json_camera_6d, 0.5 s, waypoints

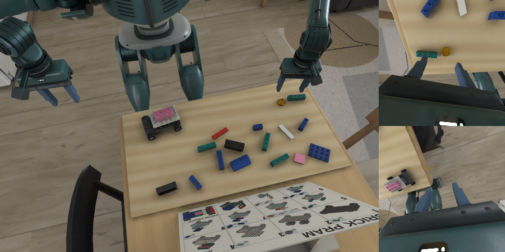R -345 -74 653, 4 51 86, -99 16 -4, 50. L 357 -135 831, 4 50 86, -100 -4 7, 68. Base. Camera 752, -4 -50 -86
{"right": {"position": [-0.345, -0.074, 0.653], "rotation": [0.157, 0.848, -0.506, -0.987, 0.158, -0.042], "gripper": 0.050}, "left": {"position": [0.357, -0.135, 0.831], "rotation": [-0.070, 0.864, -0.499, -0.997, -0.038, 0.074], "gripper": 0.068}, "base": [0.000, 0.000, 0.000]}

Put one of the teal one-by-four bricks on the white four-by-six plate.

{"right": {"position": [-0.345, -0.074, 0.653], "rotation": [0.157, 0.848, -0.506, -0.987, 0.157, -0.043], "gripper": 0.050}, "left": {"position": [0.405, -0.129, 0.861], "rotation": [0.053, 0.861, -0.506, -0.997, 0.070, 0.015], "gripper": 0.068}, "base": [0.000, 0.000, 0.000]}
